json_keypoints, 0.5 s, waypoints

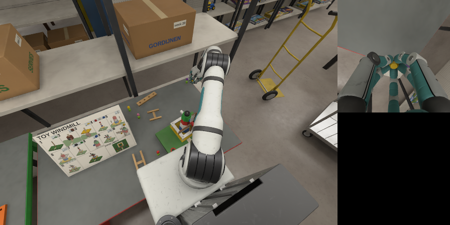R 654 -398 93, 21 17 -96, 91 -39 13, 14, tips 0 -15 146, 14 -5 147, 8 13 147, -9 12 146, -14 -5 146. Base. Camera 6 152 888, 49 -25 -83, -46 -89 0
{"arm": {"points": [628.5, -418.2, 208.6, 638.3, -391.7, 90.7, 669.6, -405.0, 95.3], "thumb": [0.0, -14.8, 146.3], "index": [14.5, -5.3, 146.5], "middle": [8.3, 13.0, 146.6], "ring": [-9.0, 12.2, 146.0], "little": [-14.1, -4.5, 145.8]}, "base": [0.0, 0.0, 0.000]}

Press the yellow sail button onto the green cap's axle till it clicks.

{"arm": {"points": [577.5, -480.4, 231.0, 638.4, -431.2, 139.5, 651.6, -445.9, 142.6], "thumb": [0.0, -0.4, 137.9], "index": [-5.0, 1.7, 134.0], "middle": [-3.3, -6.5, 133.1], "ring": [3.5, -4.4, 133.5], "little": [3.8, 1.5, 134.3]}}
